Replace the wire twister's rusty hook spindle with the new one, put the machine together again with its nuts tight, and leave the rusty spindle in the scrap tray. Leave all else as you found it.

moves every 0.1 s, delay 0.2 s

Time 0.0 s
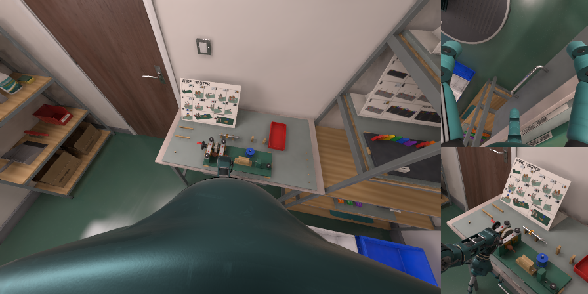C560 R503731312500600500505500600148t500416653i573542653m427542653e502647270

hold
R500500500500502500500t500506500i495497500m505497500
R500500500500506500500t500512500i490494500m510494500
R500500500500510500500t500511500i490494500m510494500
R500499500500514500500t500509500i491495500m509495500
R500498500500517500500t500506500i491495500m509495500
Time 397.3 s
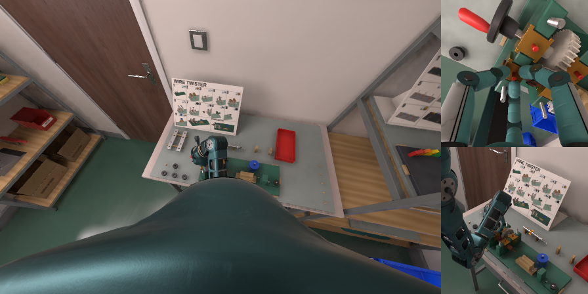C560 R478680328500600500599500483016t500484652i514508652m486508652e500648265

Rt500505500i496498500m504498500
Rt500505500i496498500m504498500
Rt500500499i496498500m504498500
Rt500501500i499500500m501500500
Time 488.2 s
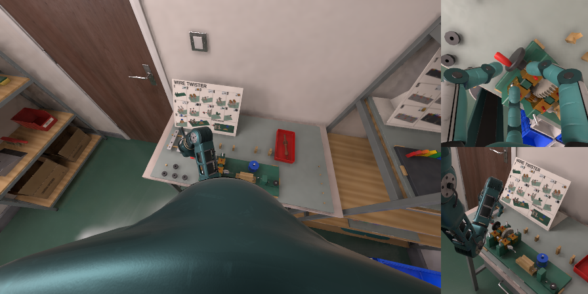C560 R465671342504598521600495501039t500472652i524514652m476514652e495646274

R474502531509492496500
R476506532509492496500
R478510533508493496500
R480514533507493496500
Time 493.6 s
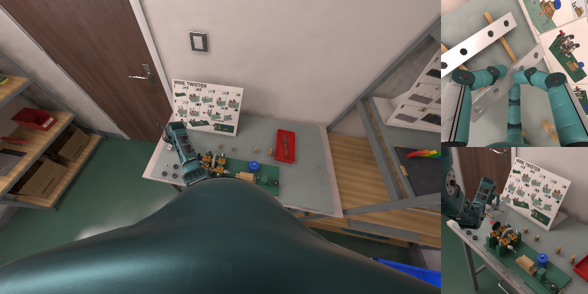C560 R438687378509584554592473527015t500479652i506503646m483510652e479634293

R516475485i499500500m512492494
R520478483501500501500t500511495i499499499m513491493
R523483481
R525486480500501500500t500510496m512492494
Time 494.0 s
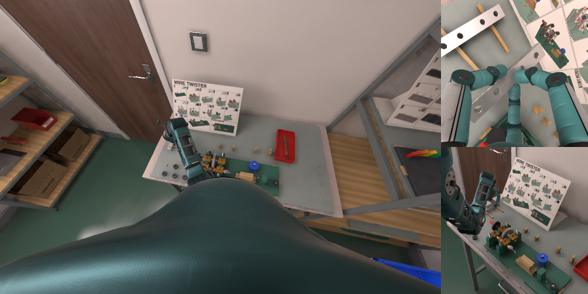C560 R444675372509584554593473526015t500479652i506504647m483510652e483638289

R525490479m513491494
R526493479t500511495m513491493
R527496478m513491493
R527496479t500510495m512492493
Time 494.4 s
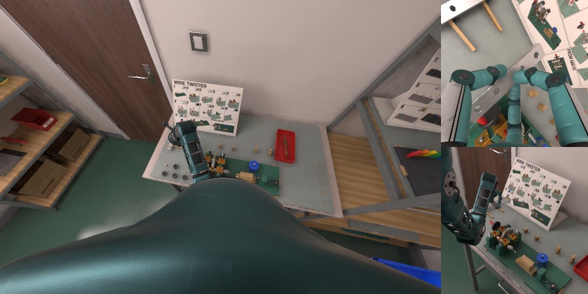C560 R455669364508584554593474525015t500479652i506503646m483510652e488642282

R527497480t500510496i501500501m512492494
R527498480
R527498479t500511495i499499500m513491493
R527497479m513491493
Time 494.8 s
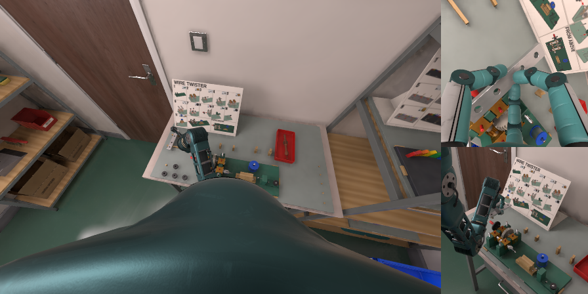C560 R467668355508584554593474525015t500479652i506503646m483510652e494646273

R528498480i499500499m512491493
R528499480t500510496i501501500m512492494
R528499480t500509496m511492494
R527500479m511492494
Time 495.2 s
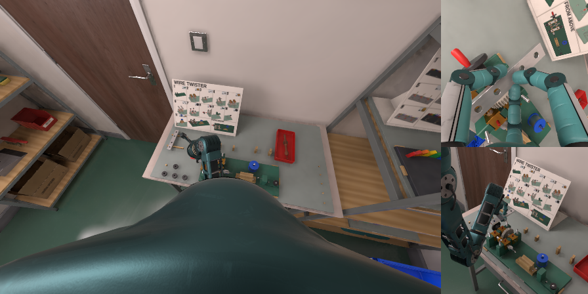C560 R479667346508584554593474525014t500479652i505503646m483510652e499648265

R527502479t500511495m512491493
R526504478i499499499m513491493
R524506481t500512495i498499499m513490493
R521508484m514490493
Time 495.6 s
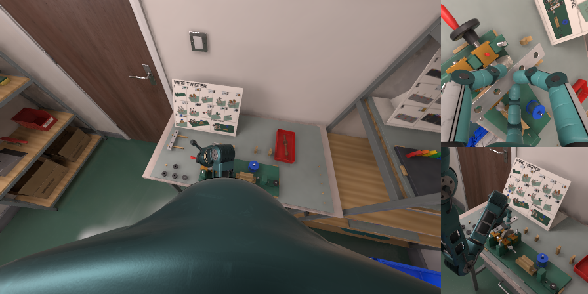C560 R491667337508583554593474526015t500479652i506504646m483510652e501649256

R514510490m514490492
R508512495m514490492
R503508499t500511495m513490492
R501503500i501501500m512491493
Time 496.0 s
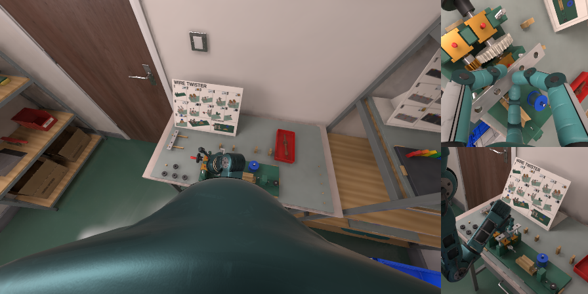C560 R499671332508584554593474525014t500479652i504503645m483510652e501649248

R500500500t500510496i501501501m512491494
Rm512491494
Rt500511495m513490493
R499501500m512490493
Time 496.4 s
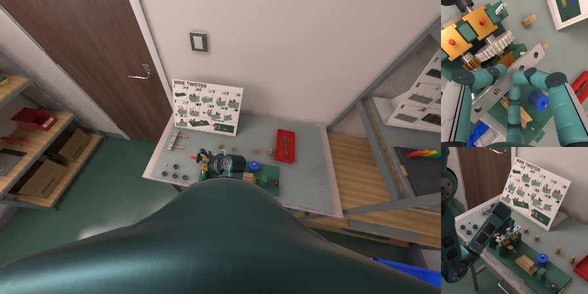C560 R500673331509584554593474525014t500479652i505503646m483510652e501649246

R499502501501501500500t500510496m512491494
Rm511491494
Ri501500500m511491494
Rm511491494
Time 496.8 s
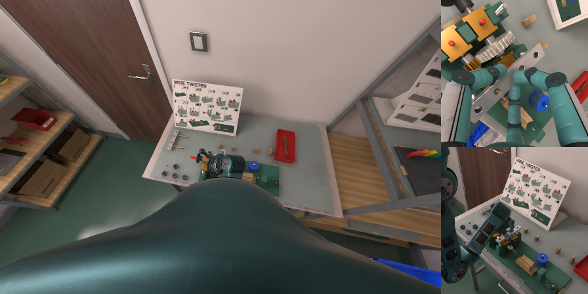C560 R499673332509583555593474524015t500479652i506503646m483510652e501649246

Rt500509496i501501501m510491494
Rm510491494
R500501499m510491494
R500502499t500510496m511491494
R500503500m510491494
R500504501t500509496m510491494
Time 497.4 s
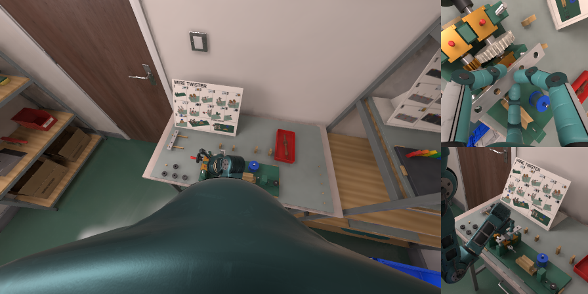C560 R499674331509583555593474524016t500479652i507504647m483510652e501649245

R500505500m510491494
R500505500m510491495
Rm510491495
Rm510491494
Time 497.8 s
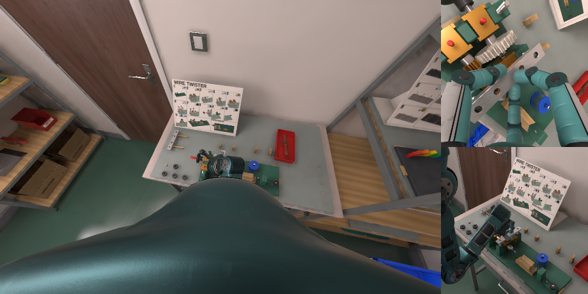C560 R499676332509583555593474524016t500479652i507504647m483510652e501649245

Rm510491494
Rm510491494
R500500500m510491495
R500502500m510491494
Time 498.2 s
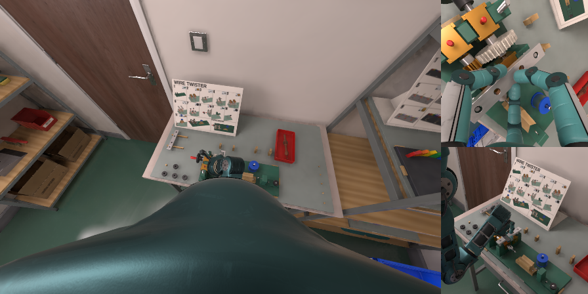C560 R499676332509583555593474524016t500479652i507504647m483510652e501649245

R500504500m510491494
R500505500m510491494
R500505500m510491494
R500506500m510491494
R500506499m510491494
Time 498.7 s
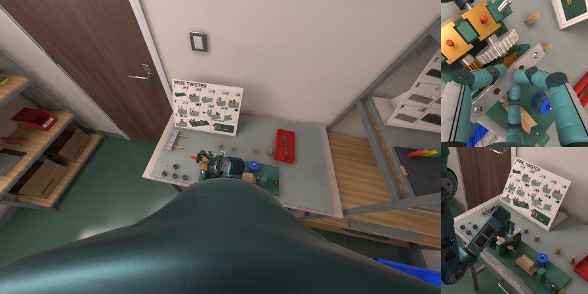C560 R499678332509583555593474524016t500479652i507504647m483510652e500649244

R500506499m510491494
R500505500m510490494
Rm510490494
Rm510490494
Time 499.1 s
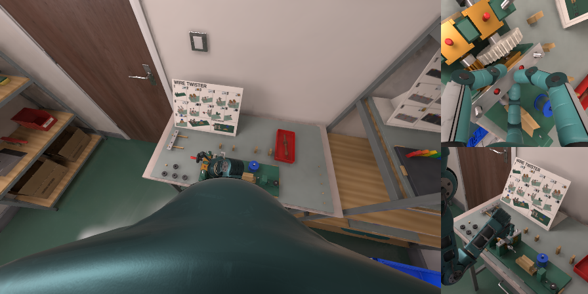C560 R499680332509583555593474524016t500479652i507504647m483510652e500649243

Rm510490494
Rm510490494
Rt500507497m507493496
Rt500502499m503497499
Rt500499500m499500500
Rt500499500i501501500m499501500
Rt500498500i502501500m498501500
Rt500498500i503502501m498501500
Rt500497500i503502501m498501500
Rt500497500m498501500
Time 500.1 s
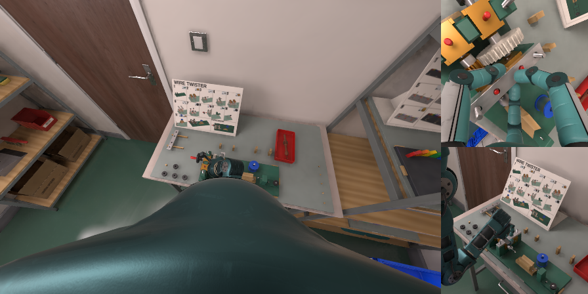C560 R499681332509583555593474524019t500477652i508504647m481511652e500649243

Rt500497500
hold
Rt500498500
hold
R500499500
R500496499
R500491500t500501500
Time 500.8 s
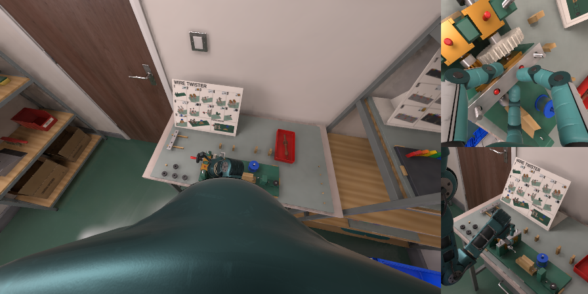C560 R499681332509583555593474524026t500473652i511506648m479512652e500649243

R500485501t500502501i506503502
R500481501t500502500i508505503
R499487501t500501500i509505503
Ri506504502
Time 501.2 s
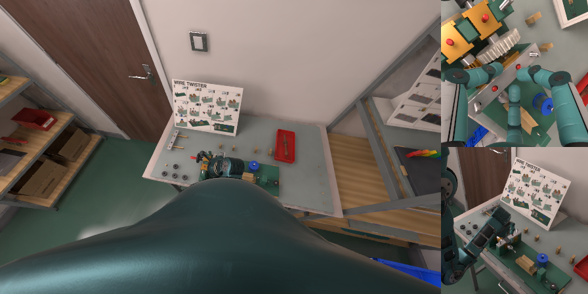C560 R499677332509583555593474524026t500474652i511507649m479512652e500649244

R500500500
Ri503501501
R499499500
R493494502499500500500
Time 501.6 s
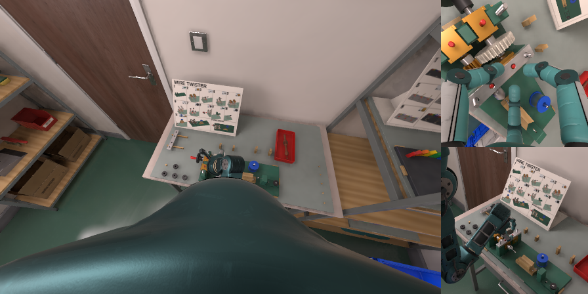C560 R499674332509583555593474524032t500475652i520512652m479512652e501649246

R486488505498499499500t500497500i503502500m497502500
R477489510
R469493515
R462497520
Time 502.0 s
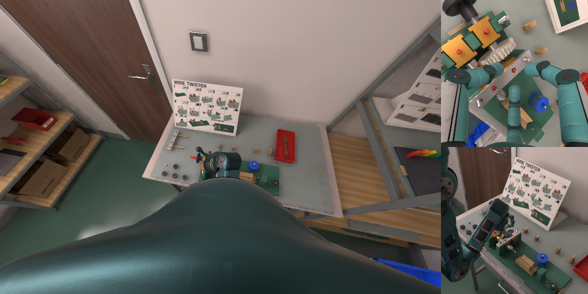C560 R495671333510584554593473525036t500473652i523513652m477513652e501649248

R459500523
R458501525
R458500525
R457500527
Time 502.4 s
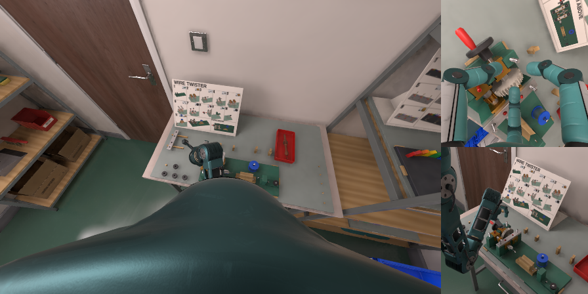C560 R478670342510584553593473525039t500472652i524514652m476514653e500649258

R457502528501500500500
R459502528
R460503528
R461506529
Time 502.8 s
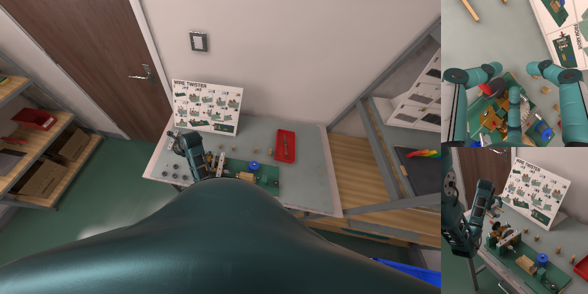C560 R459670353511584553593472525039t500472652i524514652m476514653e493647270

R461509530
R462512530500500501500
R463515530
R466520529
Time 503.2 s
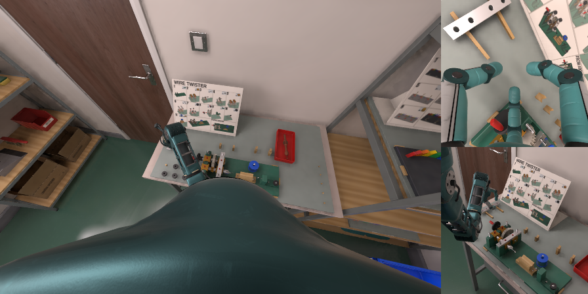C560 R442673365511584553593472525039t500472652i524514652m476514653e484641282

R468524528
R473528523
R480530518
R488527511
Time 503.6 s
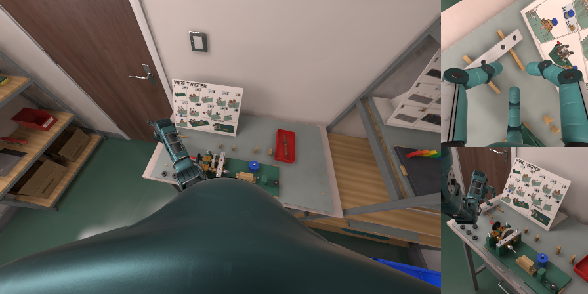C560 R427682377511584553593472524039t500472652i524514652m476514653e474632294

R494522505
R499513502
hold
R501500500
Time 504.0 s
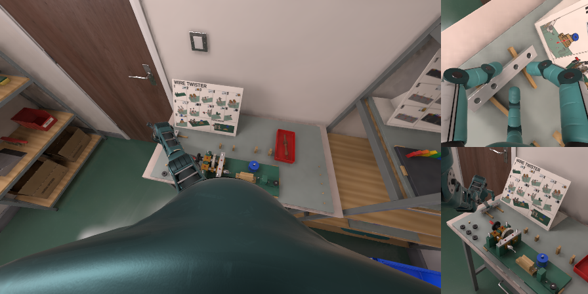C560 R422693381511584553593472525039t500472652i524514652m476514653e468624301

hold
hold
hold
R501504501
R503508502
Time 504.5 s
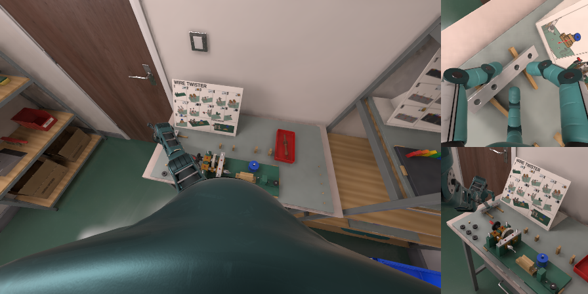C560 R422693381510584554593473525039t500472652i524514652m476514653e468623301

R502510502
R501509501
R501506500
R500504500
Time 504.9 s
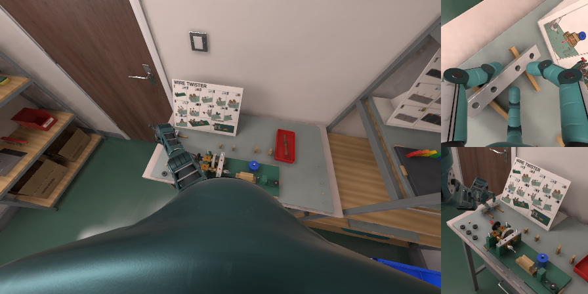C560 R422696382510584553593473525039t500472652i524514652m476514653e467622303

hold
R500500500
hold
Rt500504500i497498500m504497500
